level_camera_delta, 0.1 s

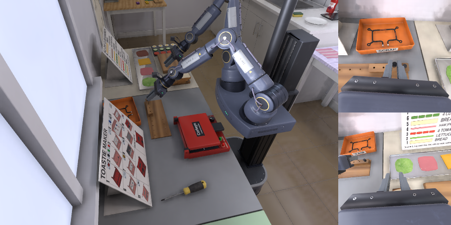R -24 705 1204, -69 71 -14, -20 0 98, 24. L -126 791 965, -70 71 -8, -11 0 99, 12. Base. Camera 1691, -1 69 73, 100 1 0

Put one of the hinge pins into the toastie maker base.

R500500499 L500498500500500500488 B500500500
